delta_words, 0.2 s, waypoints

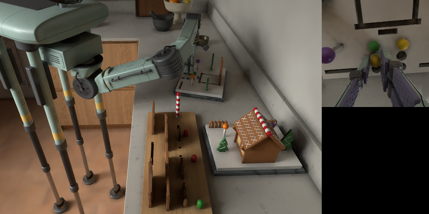R 151 620 1196, 0 100 0, -34 0 -94, 18. Base. Camera 682, 0 59 81, 100 0 0

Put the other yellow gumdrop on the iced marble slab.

R right 1 down 4 close 2 B500500500
